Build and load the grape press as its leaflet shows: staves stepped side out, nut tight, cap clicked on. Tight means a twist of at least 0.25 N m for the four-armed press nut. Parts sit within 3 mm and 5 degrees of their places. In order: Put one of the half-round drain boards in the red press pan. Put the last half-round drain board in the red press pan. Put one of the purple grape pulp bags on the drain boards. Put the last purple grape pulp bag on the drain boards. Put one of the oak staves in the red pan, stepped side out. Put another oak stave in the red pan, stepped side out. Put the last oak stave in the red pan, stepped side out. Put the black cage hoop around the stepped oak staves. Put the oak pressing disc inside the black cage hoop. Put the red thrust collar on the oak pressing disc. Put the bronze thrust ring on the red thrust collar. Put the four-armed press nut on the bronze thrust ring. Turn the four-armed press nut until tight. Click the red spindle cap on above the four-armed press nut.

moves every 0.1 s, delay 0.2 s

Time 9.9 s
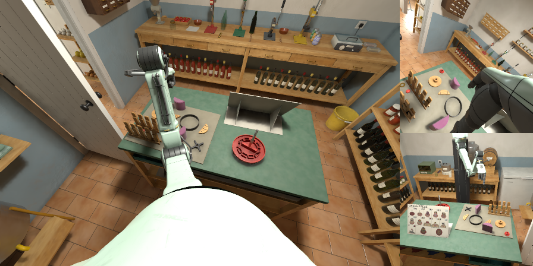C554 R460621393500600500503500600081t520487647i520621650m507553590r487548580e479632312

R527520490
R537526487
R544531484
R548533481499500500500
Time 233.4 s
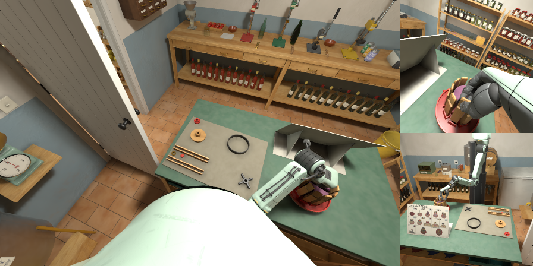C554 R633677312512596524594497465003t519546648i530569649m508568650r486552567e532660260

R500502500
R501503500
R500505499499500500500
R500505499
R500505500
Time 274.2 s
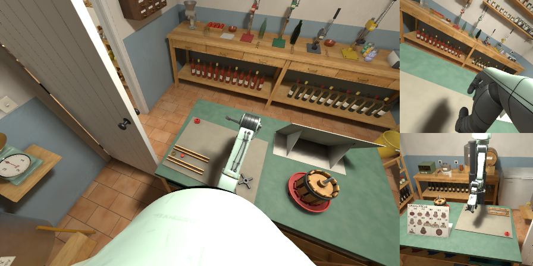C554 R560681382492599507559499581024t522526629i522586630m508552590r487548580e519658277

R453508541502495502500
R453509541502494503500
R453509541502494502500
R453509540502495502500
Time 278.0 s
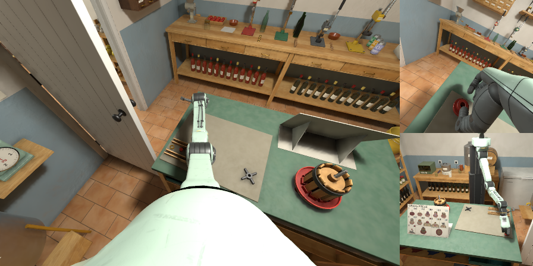C554 R497694436481598508537500593023t522527629i522586630m508552590r487548580e501633315

R499515500
R500509500
hold
hold
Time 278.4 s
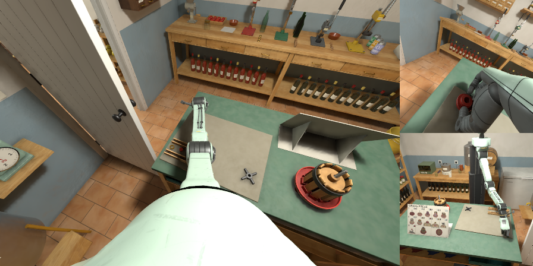C554 R496701435481598508537500593023t522527629i522586630m508552590r487548580e501632316

hold
Rt500501500i500498500
Rt500504500i501495500
Rt500504500
Rt500504500i501495500
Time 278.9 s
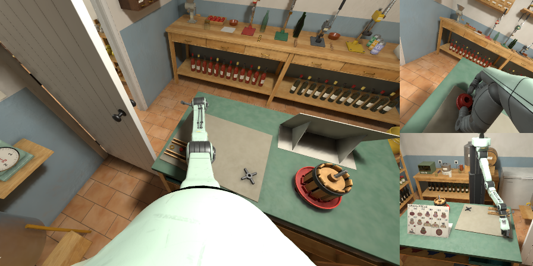C554 R496701435481598508537500593022t522527629i522585630m508552590r487548580e501632316

R500500500i501495500
Rt499502500i500495500
Rt500498500i500499500
Rt500503498i500496498m500500498r500500499
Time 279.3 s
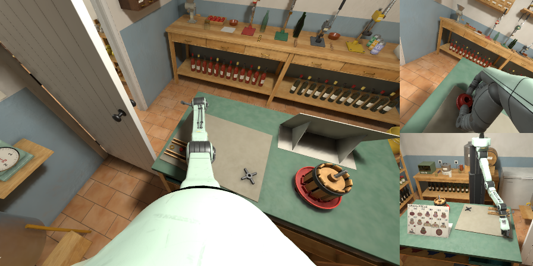C554 R496701435481598508537500593015t523531629i524579631m508552590r487548580e501632316

Rt501509496i501492496m500499496r500500496
Rt501512495i502488494
Ri502489495m500500496r500500496
R500498500t501513496i502487495m500500496r500500497
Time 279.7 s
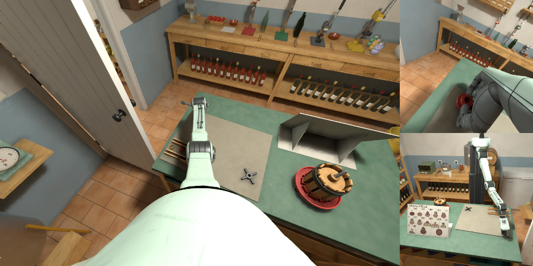C554 R496701435481598508537500593013t522533628i523577630m508552587r487548577e501632316

R500493500m500500496r500500497
R500486500m500500496r500500497
R500483500m500500496r500501497
R500485500
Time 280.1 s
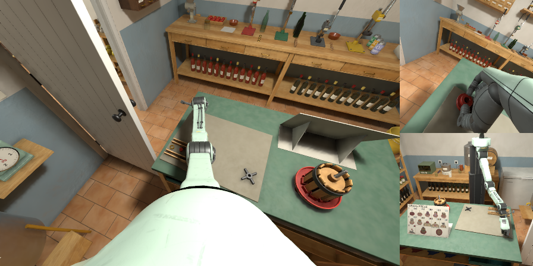C554 R496699435481598508537500593012t522533629i523577630m508552582r487548573e501632316

R500491500m500501497r500501497
hold
R500499500
Rm500501498r499502499
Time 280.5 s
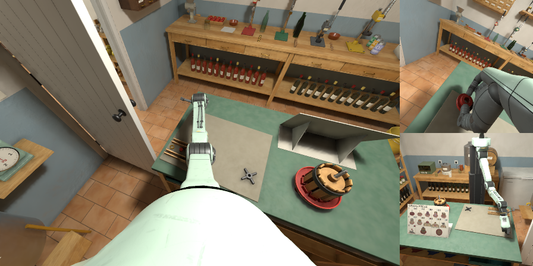C554 R496694435481598508537500593012t522533629i523577630m508553578r487550569e501633315

hold
hold
R500498500
R500493500e500494499
R500486500e500486499
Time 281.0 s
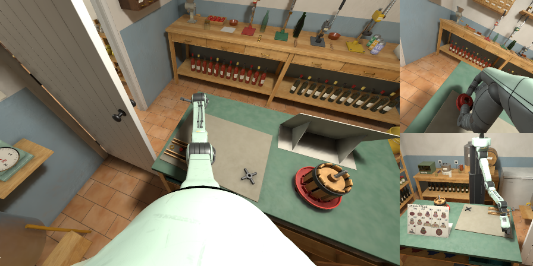C554 R496694435481598508537500593013t522533629i523577630m508554575r486552568e501633315

R500479499e500481499
R500474499e500480499
R500475500e500480500
R500480500e500481500
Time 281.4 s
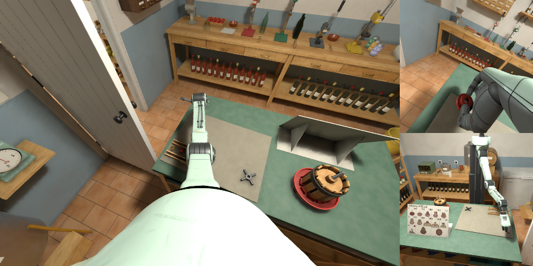C554 R496693435481598508537500593013t522533629i523577631m508554575r486552568e501633315

R500482500e500481500
R500480500e500481500
R500479500e500481500
R500480499e500481499
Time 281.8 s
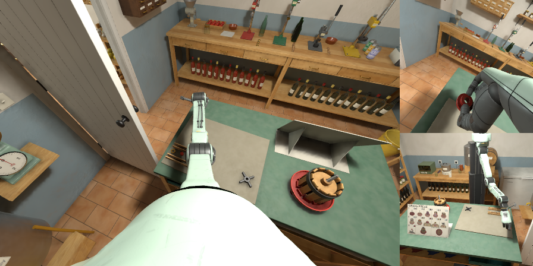C554 R496692435481598508537500593013t522533629i523577631m508554575r486552568e501633315

R500480499e500480499
R500480500e500479500
R500481500e500480500
R500483500e500480500
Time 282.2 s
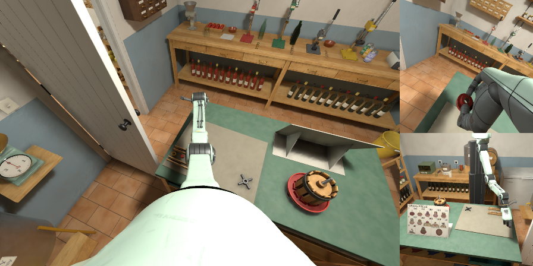C554 R496692435481598508537500593013t522533629i523577631m508554575r486552568e501633315

R500487500e500481500
Re500489500
hold
Rt503512494r500500499
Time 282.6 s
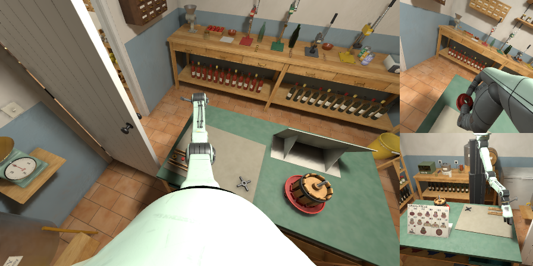C554 R496694435481598508537500593013t522533629i523577631m508554575r486552568e501633315

hold
hold
R508497493500501500500
R516496486500502500500
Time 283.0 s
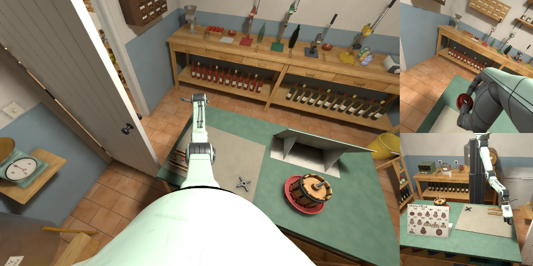C554 R496694435481598508537500593013t523533629i523577631m508554575r486552567e501633315

R527495476500503500500
R537493468500504500500
R545492462500505501500
R548491459499505501500
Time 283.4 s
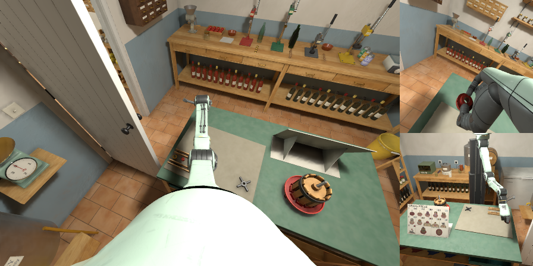C554 R503693429481598509540499592013t523533629i523577631m508554575r486552567e503639309

R549492458499505500500
R549492458499506500500
R549492458498506500500
R550492458498505500500
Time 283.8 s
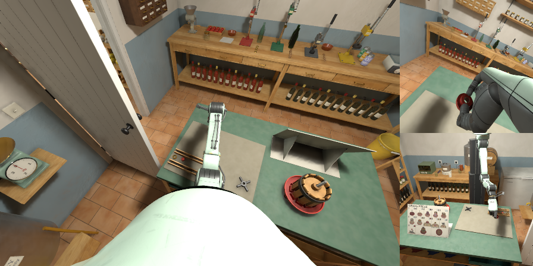C554 R523689412481598511547499588013t523533629i523577631m508554575r486552567e510651294

R550492458499505500500
R550493457499505500500
R550493457498505500500
R549493458498506500500
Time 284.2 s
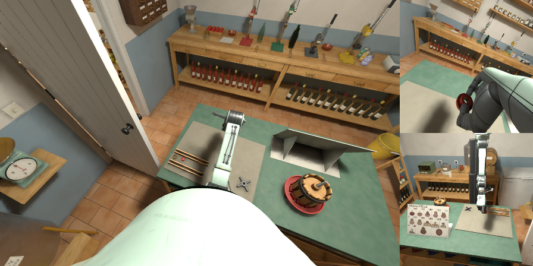C554 R545686394482598512555500584013t523533629i523577631m508554575r486552567e516657281

R550492458499506500500
R550493457499505500500
R550493457499505500500
R550493458499506500500
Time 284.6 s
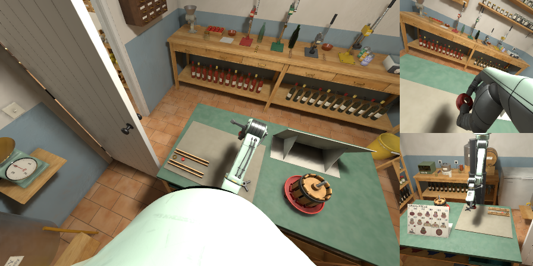C554 R566683375483598512562501579013t523533629i523577631m508554575r486552567e521659272

R550493458499506500500
R549493458499506500500
R549493458499506500500
R550492458499506500500
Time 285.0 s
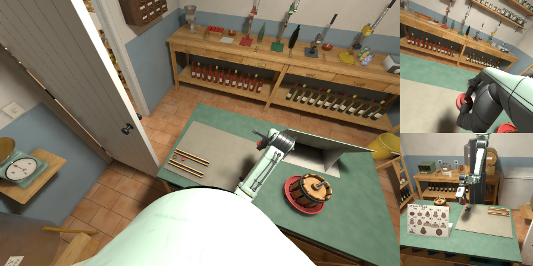C554 R588680356483598514568502573013t523533629i523577631m508554575r486552567e527660266

R550492457499505500500
R549492457499505500500
R548493458499506500500
R549492458499506499500
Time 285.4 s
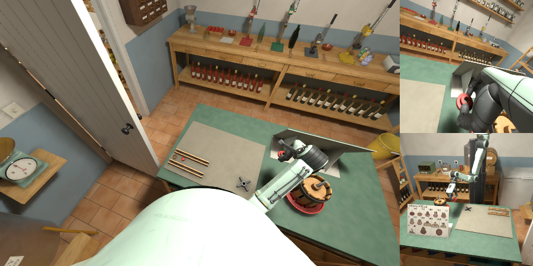C554 R610677337484598514574502567013t523533629i523577631m508554575r486552567e536658262

R548492459499506499500
R547494459499506500500
R541496464499505500500
R533499472499504499500
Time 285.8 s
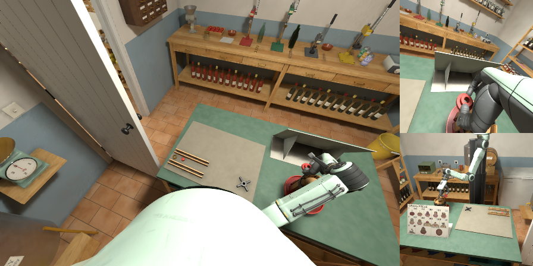C554 R632674319485598515579503561013t523533629i523577631m508554575r486552567e547654258

R520504483
R508508492
R501506498
R499502501500501500500
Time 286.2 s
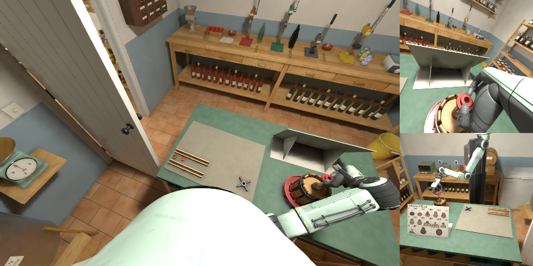C554 R646674306485598515583504556013t523533629i523577631m508554575r486552567e556650255

hold
hold
hold
hold
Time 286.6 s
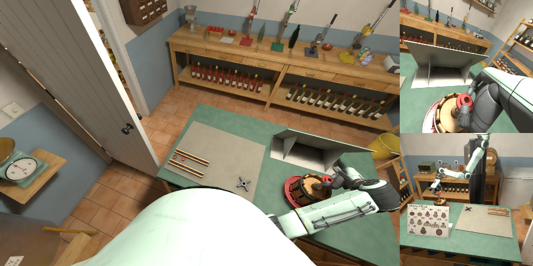C554 R647676306485598515583504556013t523533629i523577631m508554575r486552567e556650254

hold
hold
R500502500499499499500
R500505500498499498500
R500507501
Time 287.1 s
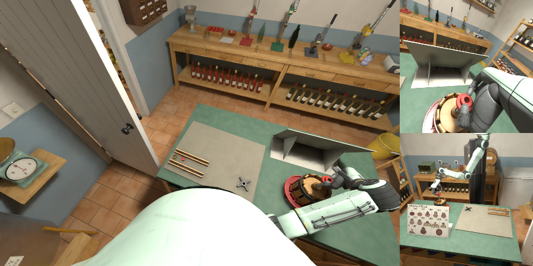C554 R647676306486598515583504556013t523533629i523577631m508554575r486552567e556650254

R500507501
R500509500
R499511499
R499514499
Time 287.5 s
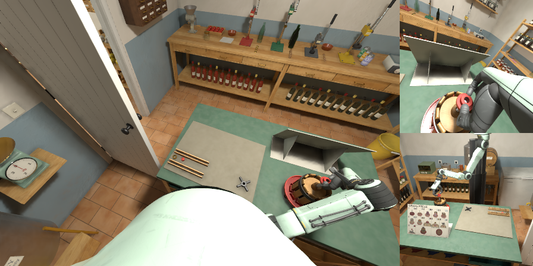C554 R647679306487598513583503556013t523533629i523577631m508554575r486552567e555651254

R500516500
R500517500
R500517500
R499515500
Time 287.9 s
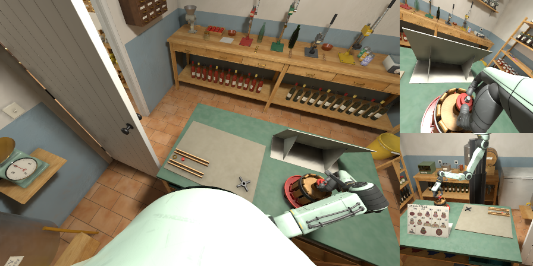C554 R647686306487598513583503556013t523533629i523577631m508554575r486552567e553652254

R499512500t500512495
R499507500
hold
hold
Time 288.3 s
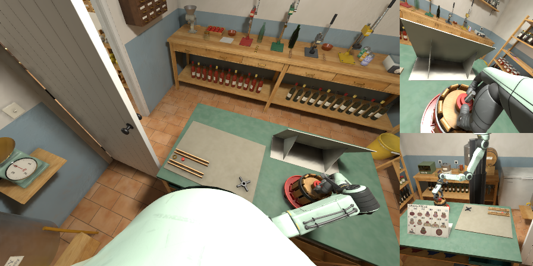C554 R647692306487598513583503556013t522534629i523577631m508554575r486552567e551653254

R500500500t501509496i502490496
Rt501503499i501496499
Rt500499500i500501500
hold
Rt500499500
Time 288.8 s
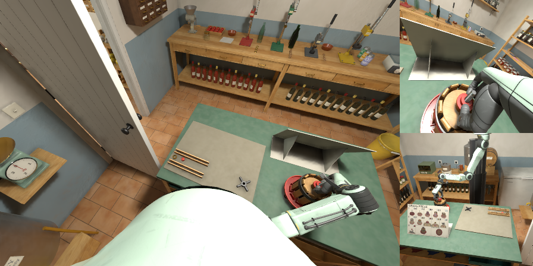C554 R647692306487598513583503556013t522534629i524577631m508554575r486552567e551653254

Rt500499500i500501500
Rt500496500i499503500
Rt500494499i499507499m500499504r500499504
Ri499505499m500499507r500499506
Rt500499500m500501508r500499506
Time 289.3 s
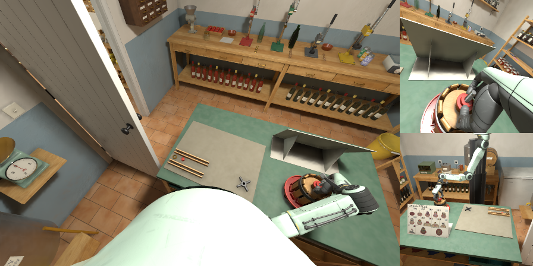C554 R647692306487598513583503556019t522530629i523581631m508554575r486552567e551653253

R500498500m500500507r500499506
R500491500t500502500m500500506r501499506
R500482500m500499505r501498505
R500476500
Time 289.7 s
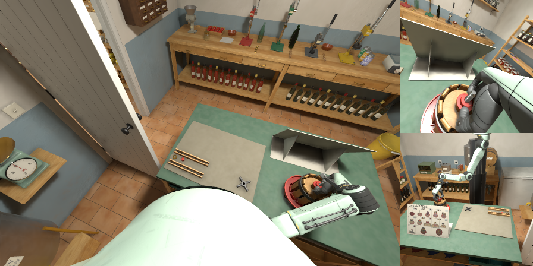C554 R647692306487598513583503556023t522527629i522585630m508553585r486550575e551653253

R497474501
R489479505500496500500m500500501
R478488510499493500500
R463498517498489499500
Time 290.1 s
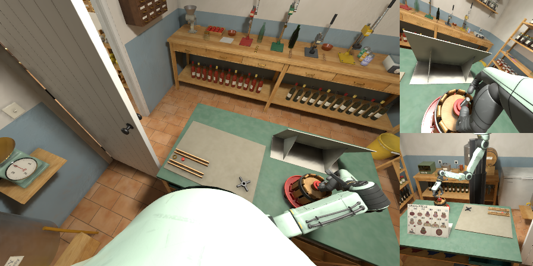C554 R646681306488598513582503557022t522528629i522585630m508552589r487548579e553652254

R450504522498484498500
R443510524498482498500
R441513525498482498500
R440515524498482498500
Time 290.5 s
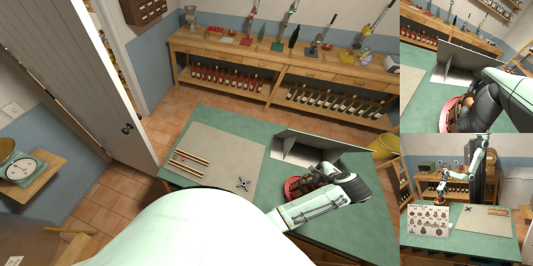C554 R628681314488599508570502572022t522528629i522585630m508552590r487548579e545656255

R440515523499482498500
R439515522499482498500
R438515521499481498500
R438515521499481498500
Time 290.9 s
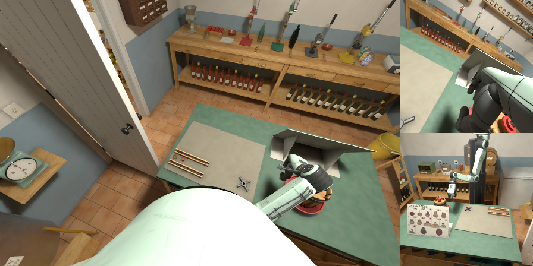C554 R602687324492600502548502587022t522528629i522585630m508552590r487548579e530662254

R438515520500482498500
R438515518500483497500
R438515517500483497500
R438515518501482498500
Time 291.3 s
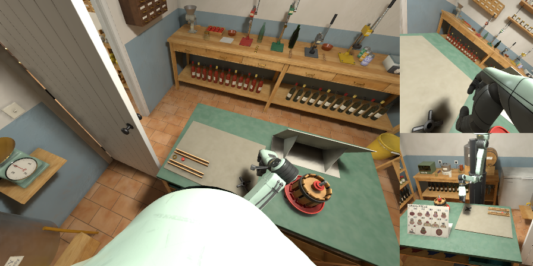C554 R575694333496600499523502597022t522528629i522585630m508552590r487548579e516665251

R438516518501482498500
R439517519501482498500
R439517519501483498500
R439517519501483498500
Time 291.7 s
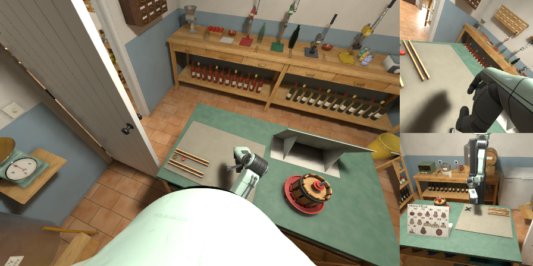C554 R548700341502600498496502600022t522528629i522585630m508552590r487548579e506667245

R439516519502482498500
R438516519502482498500
R438516519502482498500
R439515520503482499500
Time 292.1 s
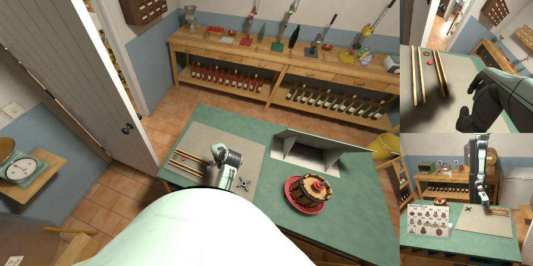C554 R522708349507600500470502595022t522528629i522585630m508552590r487548579e503667242

R439514520503482499500
R438513519503482499500
R438513519503482499500
R439514519503483499500
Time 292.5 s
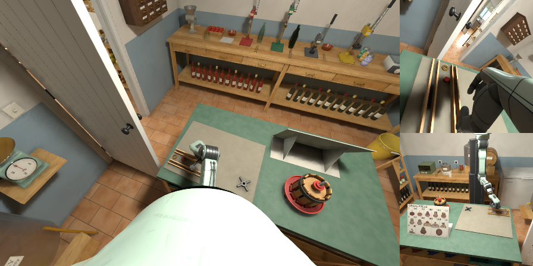C554 R495714357511599505445502584022t522528629i522585630m508552590r487548579e502667246

R441515518503483499500
R449515515503485500500
R461515511502489500500
R477516507502494501500
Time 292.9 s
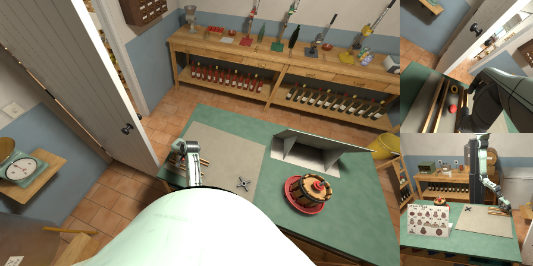C554 R469720366512599511426501567022t522528629i522585630m508552590r487548579e500666256

R491514503501497501500
R498509500
R500503501501500501500
hold
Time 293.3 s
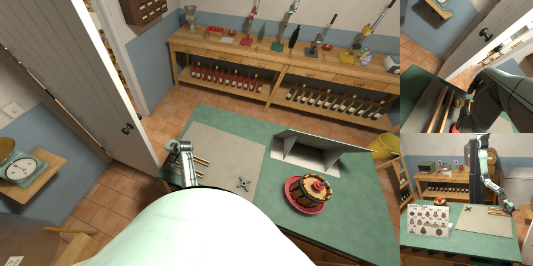C554 R460726368511598513420501560022t522528629i522585630m508552590r487548579e497664261

R500500500
hold
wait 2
R500507500
R499513501
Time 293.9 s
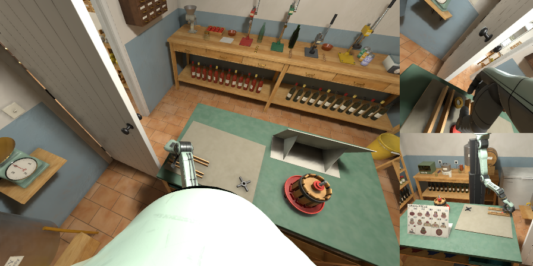C554 R460727368511598514420500561022t522528629i522585630m508552590r487548579e497665261

R499515501
R500513500
R500508500
R500502500
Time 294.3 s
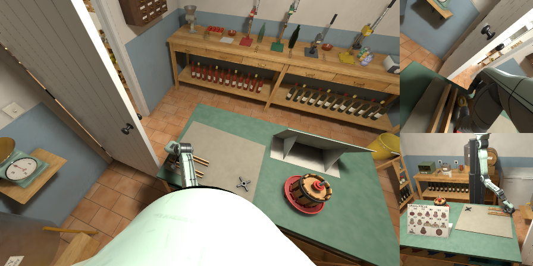C554 R460731368511598514420500561022t522528629i522585630m508552590r487548579e497664262

hold
hold
Rt500502500i500499500
Rt500505500i500496500
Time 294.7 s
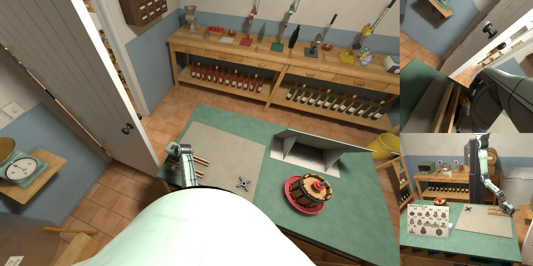C554 R460733368511598514420500561022t522528629i522585630m508552590r487548579e497664262

hold
Ri500496501
Ri500496501
Rt500501500i500495500
Rt500502500i501494500
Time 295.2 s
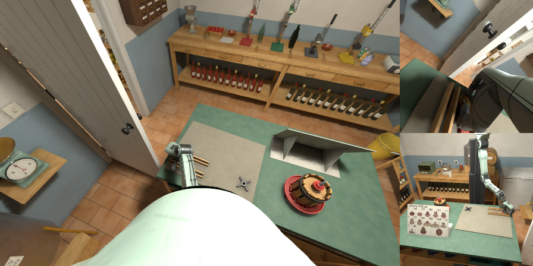C554 R460733368511598514420500561015t522533629i523581631m508552590r487548579e497664262

Rt500503500i501494500
Rt500503500i500495500
R500500500499499500500t500500499i500498499
Rt501503498i501496497m500500498r500501498
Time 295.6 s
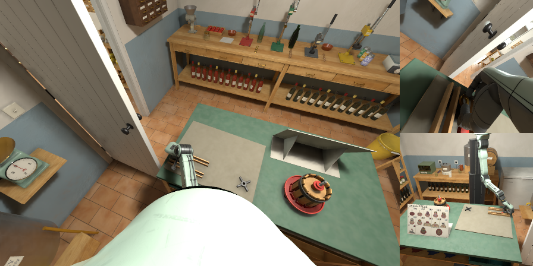C554 R460733368510598514420500561011t522534629i524575632m508552590r487548579e497664262

R500501500500500500500t501506497i501494496m500499496r500500496
R500500500
Rm500500496r500500497
Rm500500496r500500497
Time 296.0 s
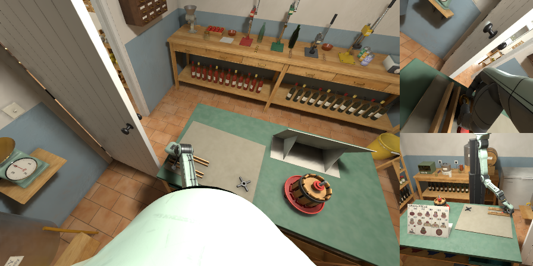C554 R460733368510598514420500560010t522535629i524575631m508552587r487548576e497664262

Rm500500496r500500497
Rm500500496r500500497
R500499500m500500496r500501497
R500493500
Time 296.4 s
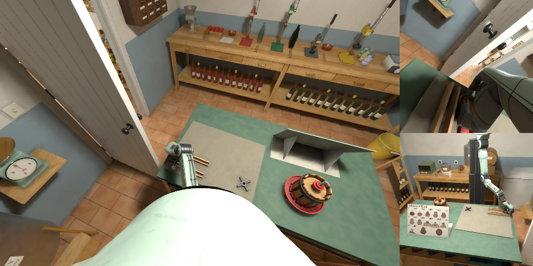C554 R460733368510598514420500560010t522535629i524575631m508552582r487548573e497664262

R500486500m500501497r500501497
R500484500
R500486500
R500492500m500501498r499502499
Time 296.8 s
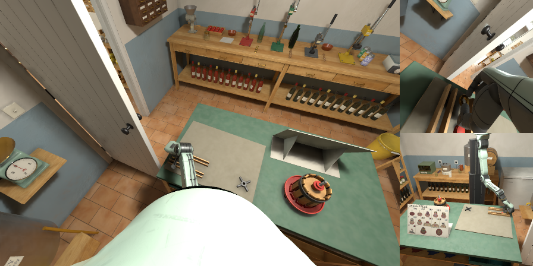C554 R460729368510598514420500560011t523535629i524575631m508553578r487550569e497664262

R500497500
hold
hold
R507496497500503500500
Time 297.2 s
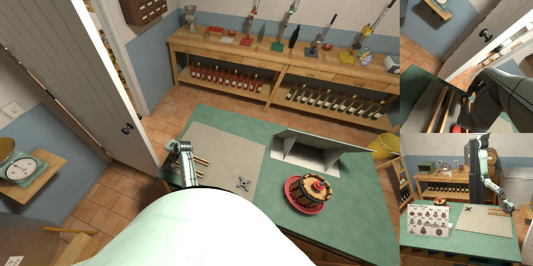C554 R460726368510598514420500560011t523535629i524575631m508554575r486552568e497664262

R517491493500506500500
R528486487500509500500
R538481484500512500500
R546477480499514500500
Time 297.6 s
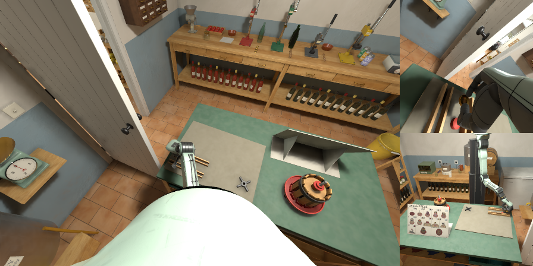C554 R465724366511598513424500565011t523535629i524575631m508554575r486552568e498665259

R551476479499516500500
R554477479500517500500
R555477479499517499500
R556479479499517499500
